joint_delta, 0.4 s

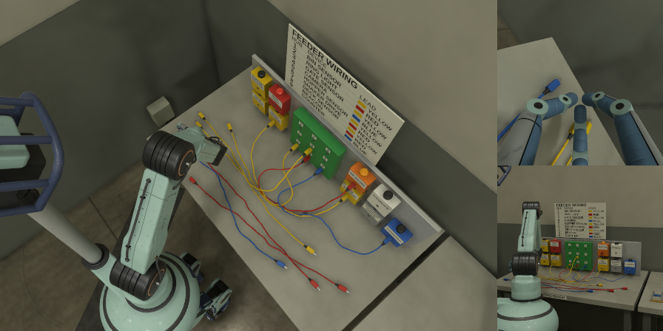R joints -13 35 116 -83 -53 85, 439 318 85, 12 86 -50, 89 13 43, 8, tips 0 -13 147, 10 6 147, -10 6 146. Torso joints 280. Base. Camera 96 -373 1343, 28 28 -92, 63 -78 -5

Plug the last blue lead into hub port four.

R462542514584508426524t500488500i510506500m489506500 B500500500
